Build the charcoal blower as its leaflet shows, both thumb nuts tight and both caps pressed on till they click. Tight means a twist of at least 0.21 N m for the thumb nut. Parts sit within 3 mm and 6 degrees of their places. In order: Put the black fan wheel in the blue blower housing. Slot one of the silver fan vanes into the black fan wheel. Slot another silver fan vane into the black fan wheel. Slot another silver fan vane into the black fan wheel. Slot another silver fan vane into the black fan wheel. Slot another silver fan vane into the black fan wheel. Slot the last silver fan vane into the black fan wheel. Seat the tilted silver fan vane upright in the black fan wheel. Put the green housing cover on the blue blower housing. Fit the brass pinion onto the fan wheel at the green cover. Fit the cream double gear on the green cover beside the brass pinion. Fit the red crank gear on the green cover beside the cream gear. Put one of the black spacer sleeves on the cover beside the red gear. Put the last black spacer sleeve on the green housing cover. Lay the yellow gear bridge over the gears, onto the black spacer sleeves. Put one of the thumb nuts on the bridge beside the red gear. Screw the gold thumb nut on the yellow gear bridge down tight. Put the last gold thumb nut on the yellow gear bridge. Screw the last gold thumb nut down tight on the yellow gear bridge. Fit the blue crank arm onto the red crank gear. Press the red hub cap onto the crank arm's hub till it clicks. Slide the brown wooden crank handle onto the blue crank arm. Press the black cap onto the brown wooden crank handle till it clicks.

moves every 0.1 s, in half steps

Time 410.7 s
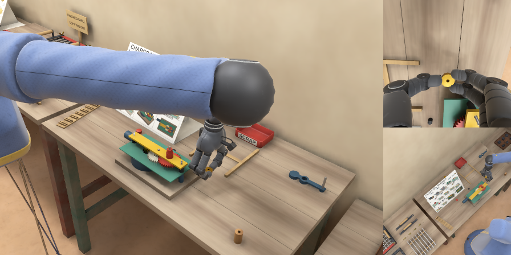C535 R522707484497600497433496426014t500479658i515517660m485515659e522579388

R480426502
R467430500
R457436501
R446448500
R439462501
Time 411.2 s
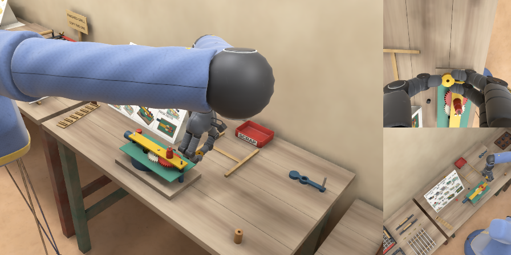C535 R512691484498600498433497426014t500479658i515517660m485515659e521573384

R438478503e500488508
R442492502
R453498502499500501500
R466500501
R482500501
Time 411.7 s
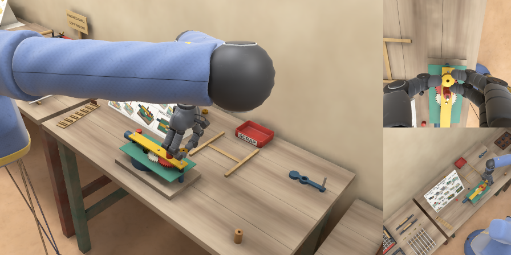C535 R500690484497600497433496426014t500479658i515517660m485515659e521571387

hold
hold
hold
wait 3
R497500500
R497504500
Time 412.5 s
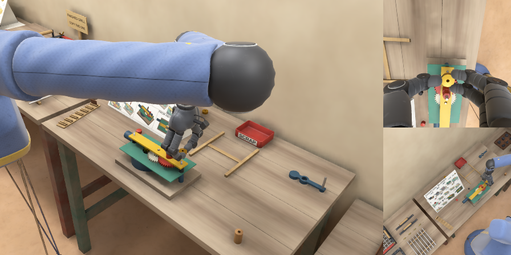C535 R500691484497600497433496426014t500479658i515517660m485515659e521571387

R496508501
R496512501
R496514501
R494514500
R496512498
